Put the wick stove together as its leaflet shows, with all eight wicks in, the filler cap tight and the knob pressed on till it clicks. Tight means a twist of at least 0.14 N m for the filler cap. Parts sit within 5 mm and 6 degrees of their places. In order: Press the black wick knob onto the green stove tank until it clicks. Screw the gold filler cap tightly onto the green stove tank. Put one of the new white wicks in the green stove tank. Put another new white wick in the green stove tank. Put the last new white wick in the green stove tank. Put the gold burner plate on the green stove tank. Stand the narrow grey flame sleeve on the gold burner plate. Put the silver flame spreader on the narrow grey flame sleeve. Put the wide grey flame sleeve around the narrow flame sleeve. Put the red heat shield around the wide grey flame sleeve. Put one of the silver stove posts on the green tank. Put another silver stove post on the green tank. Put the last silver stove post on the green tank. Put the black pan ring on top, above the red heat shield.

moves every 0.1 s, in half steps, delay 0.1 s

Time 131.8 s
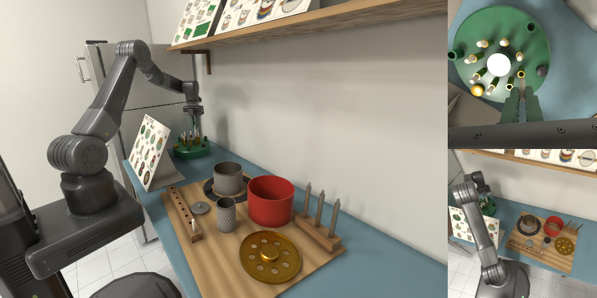C522 R455583541500600499597500476009e414484469

hold
hold
hold
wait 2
R500496494
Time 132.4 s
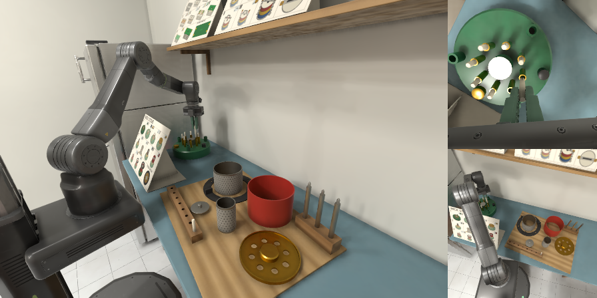C522 R455583542500600500597500476009e414484469

hold
hold
hold
R501508498
R501516498
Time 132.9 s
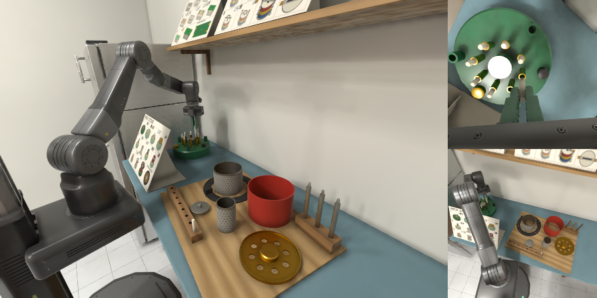C522 R455583541500600500597500476009e414484469

R501518498
R499518497
R499526497
R501534498
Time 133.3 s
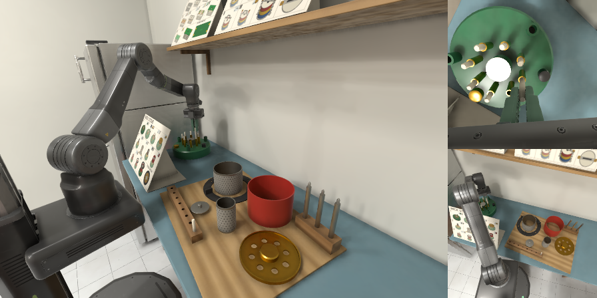C522 R455588541500600500597500476009e415486470

R501538498
R501534496
R499526496
R499516497
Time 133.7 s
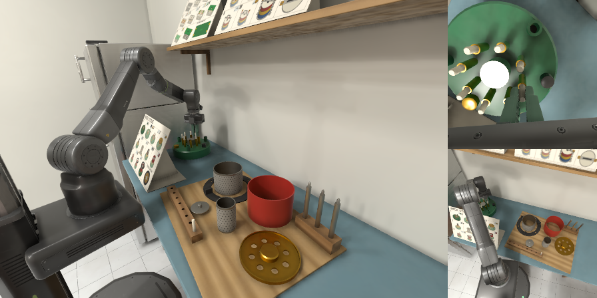C522 R456596541500600500597500476009e416489473

R499508497
hold
hold
R501498498500500500515
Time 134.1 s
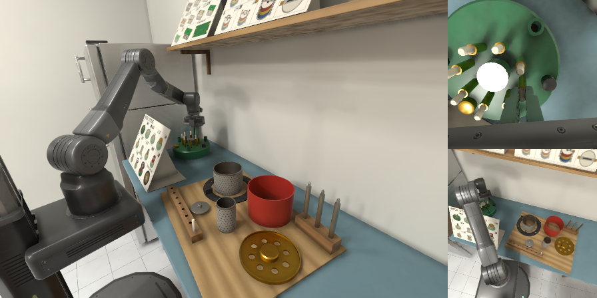C522 R455598541500600500597500476009e416490473

hold
hold
hold
hold
hold
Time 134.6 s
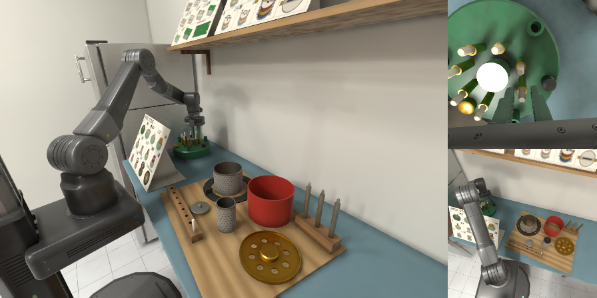C522 R456598541500600500597500476024e416490473

R499488496
R499470496
R501462492
R504466482
